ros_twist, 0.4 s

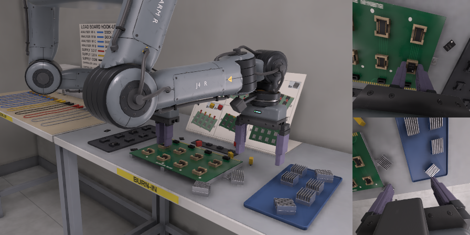R 247 -304 123, 0 0 -100, 0 -100 0, 94. L 318 88 38, 0 0 -100, 0 100 0, 26. Base. Camera -408 -631 403, 71 65 -26, 68 -74 1

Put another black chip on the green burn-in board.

right_twist: {linear: {x: 0.000, y: 0.000, z: 0.000}, angular: {x: 0.00, y: 0.00, z: 0.00}}
right_gripper: {position: 0.094}
left_twist: {linear: {x: -0.018, y: 0.021, z: 0.051}, angular: {x: 0.00, y: 0.00, z: -0.14}}
left_gripper: {position: 0.030}
cmd_vel: {linear: {x: 0.000, y: 0.000}, angular: {z: 0.000}}
